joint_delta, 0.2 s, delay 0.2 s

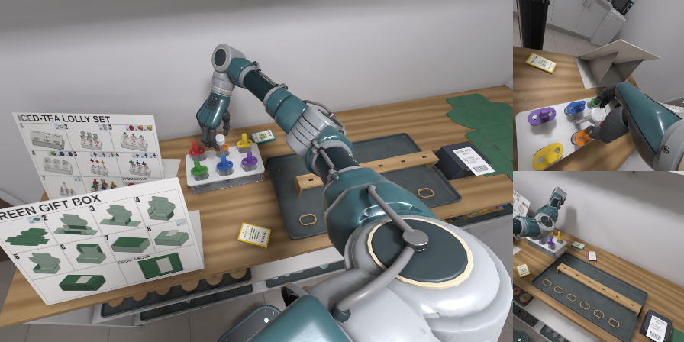R joints 59 32 -40 53 87 -106 -100, 588 -229 1069, 0 0 -100, -40 92 0, 46, tips 15 16 124, 24 77 125, 6 77 125, -10 40 66, -21 39 60. Torso joints 879. Base. Head -34 54. Camera 116 -45 1590, 48 -33 -82, -57 -82 0

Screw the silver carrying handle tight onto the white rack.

R502498499498499499500495t500503500i499497500m500496500r500500500l500500500
